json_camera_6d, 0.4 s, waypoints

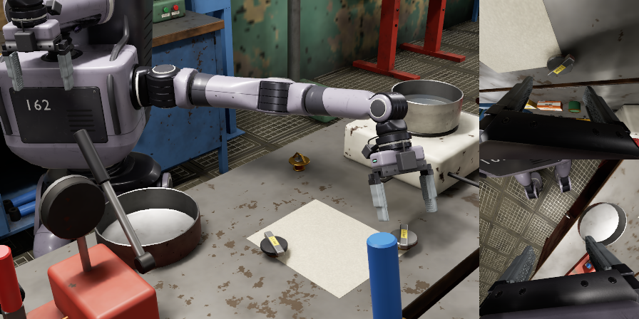R -396 -155 1144, 4 88 47, 100 0 -8, 94. L 331 101 1119, 17 98 -7, 97 -15 20, 94. Camera 713, -4 -88 -47
{"right": {"position": [-0.396, -0.155, 1.144], "rotation": [0.071, -0.473, 0.878, 0.997, -0.002, -0.082], "gripper": 0.094}, "left": {"position": [0.331, 0.101, 1.119], "rotation": [-0.188, 0.099, 0.977, 0.968, -0.152, 0.201], "gripper": 0.094}}

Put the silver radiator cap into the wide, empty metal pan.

{"right": {"position": [-0.396, -0.154, 1.144], "rotation": [0.071, -0.473, 0.878, 0.997, -0.003, -0.082], "gripper": 0.094}, "left": {"position": [0.331, 0.136, 1.131], "rotation": [-0.171, 0.108, 0.979, 0.972, -0.145, 0.186], "gripper": 0.080}}
